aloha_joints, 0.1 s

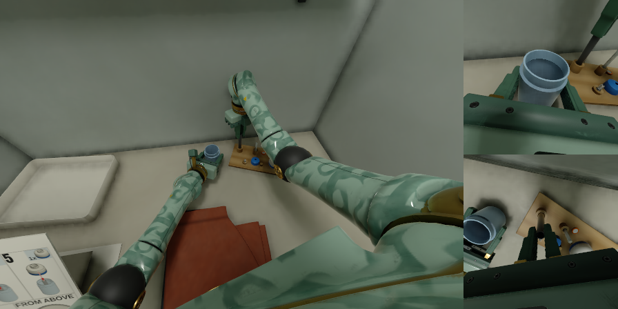R joints 52 6 -6 64 135 140 120, 580 -263 112, 0 0 -100, 15 -99 0, 13. L joints 33 -11 -40 50 45 -8 147, 579 -140 41, 70 -65 -30, -68 -74 0, 63. Torso joints 368. Base. Camera 126 -30 600, 58 -25 -77, -39 -92 0
[0.572, -0.195, -0.701, 0.880, 0.791, -0.135, 2.567, 0.57, 0.899, 0.105, -0.105, 1.112, 2.351, 2.446, 2.095, 0.12, 0.368, 0.000, 0.000, 0.000]

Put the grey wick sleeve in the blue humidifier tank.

[0.575, -0.194, -0.707, 0.874, 0.796, -0.130, 2.567, 0.48, 0.943, 0.148, -0.215, 1.169, 2.345, 2.615, 2.062, 0.00, 0.369, 0.000, 0.000, -0.001]
